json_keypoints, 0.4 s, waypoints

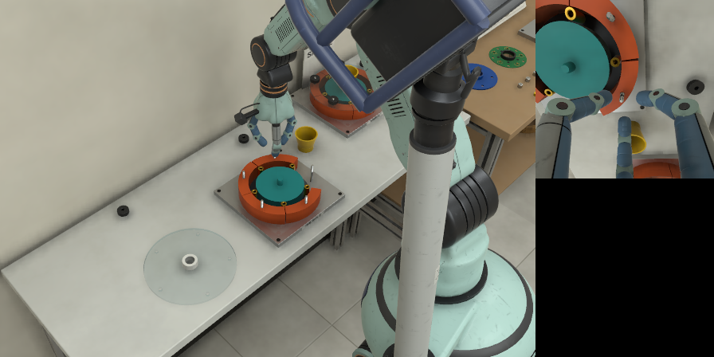R 433 -118 924, -4 3 -100, 70 -71 -5, 34, tips 0 -26 147, 21 12 146, -22 12 146. Base. Camera -211 755 1932, 42 -55 -72, -79 -61 1
{"arm": {"points": [438.0, -121.4, 1043.6, 413.7, -98.2, 925.3, 451.8, -136.9, 922.4], "thumb": [0.0, -26.0, 146.6], "index": [21.4, 12.3, 145.8], "middle": [-21.6, 12.3, 146.4]}, "base": [0.0, 0.0, 0.000]}

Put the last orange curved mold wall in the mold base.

{"arm": {"points": [436.0, -122.2, 1049.1, 412.4, -97.5, 930.7, 451.6, -136.9, 927.8], "thumb": [0.0, -26.6, 146.4], "index": [22.7, 13.2, 146.1], "middle": [-22.0, 12.6, 146.5]}, "base": [0.0, -0.2, 0.000]}
